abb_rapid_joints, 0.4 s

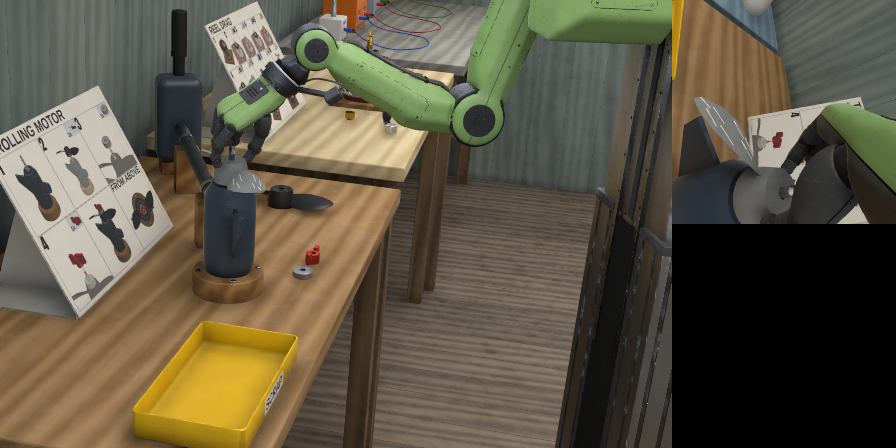R joints 12 -3 105 -74 -39, 556 -154 232, 20 -33 -92, 86 51 0, 26, tips 15 17 124, 15 74 125, 6 44 70, -10 41 62. Torso joints 860. Base. Camera 635 1413 726, -15 -92 -36, -99 14 7
MoveAbsJ [11.8,-2.9,104.9,-74.3,-38.9], vmax, fine, tool0;
g_MoveTo 26.5;
Set_thumb [14.9,17.3,124.1];
Set_index [14.8,73.9,125.0];
Set_middle [6.5,43.6,70.0];
Set_ring [-10.1,40.8,62.1];
Set_torso [860.0];
Set_base [0.0,0.0,0.0];

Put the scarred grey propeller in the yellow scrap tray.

MoveAbsJ [14.9,-1.2,103.6,-79.7,-19.3], vmax, fine, tool0;
g_MoveTo 11.5;
Set_thumb [16.7,35.8,120.9];
Set_index [17.8,54.9,121.0];
Set_middle [6.5,43.6,65.8];
Set_ring [-10.1,41.3,58.1];
Set_base [0.1,0.0,0.0];
